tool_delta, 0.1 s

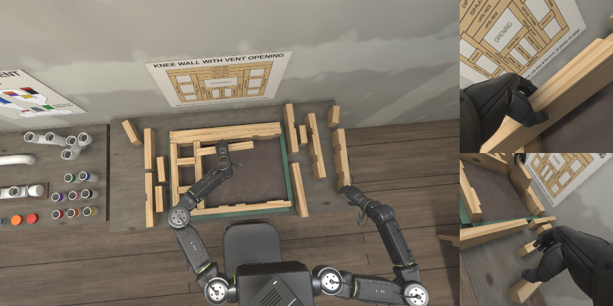R 549 1212 31, 1 100 -1, -54 1 84, 49, tips 13 9 104, 18 70 105, 4 70 106, -10 70 103, -23 71 92. L -32 1279 289, -3 97 23, 12 23 -97, 32, tips 12 -17 105, 18 -61 105, 4 -61 105, -10 -61 102, -23 -61 92. Base. Camera 1460, 0 98 20, 100 0 0

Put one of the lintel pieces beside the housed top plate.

R500500500500500500501t500500501i500500500m500500500r500501500l500500500 L529489502503502509485t501462484i499520494m500511496r500506499l499502500 B500500500
